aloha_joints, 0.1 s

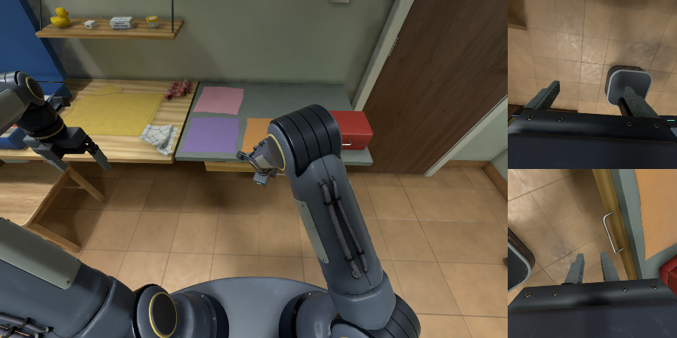R joints -40 62 -29 93 -20 19 -27, 557 -44 841, 38 -8 -92, 86 -34 38, 28. L joints 20 14 -6 82 -17 75 -23, 419 460 1073, 0 0 -100, 0 -100 0, 110. Torso joints 530. Base. Head 0 52. Camera 48 2 1536, 61 0 -79, 0 -100 0
[0.357, 0.252, -0.105, 1.433, -0.296, 1.310, -0.401, 1.00, -0.702, 1.081, -0.500, 1.627, -0.342, 0.335, -0.472, 0.25, 0.530, 0.000, 0.000, 0.000, 0.000, 0.907]

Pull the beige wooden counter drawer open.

[0.357, 0.252, -0.105, 1.433, -0.296, 1.311, -0.401, 1.00, -0.618, 1.120, -0.489, 1.594, -0.425, 0.237, -0.580, 0.25, 0.530, 0.000, 0.000, 0.000, -0.001, 0.907]
